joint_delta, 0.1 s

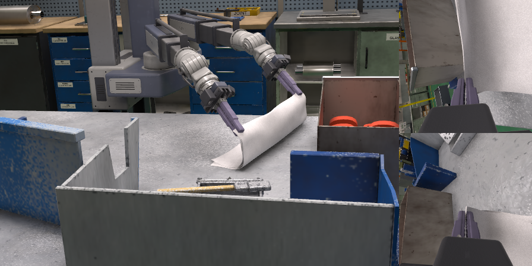R joints 63 95 97 25 -39 44, 460 -836 106, 59 -57 -57, -58 19 -79, 2. L joints -53 115 118 -17 -36 -59, 583 -462 107, 63 -54 -57, -54 22 -81, 2. Torso joints 533. Camera 699 -2167 550, -24 92 -31, 97 23 -5

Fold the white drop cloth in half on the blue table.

R488503503401445550498 L512504504586434457498
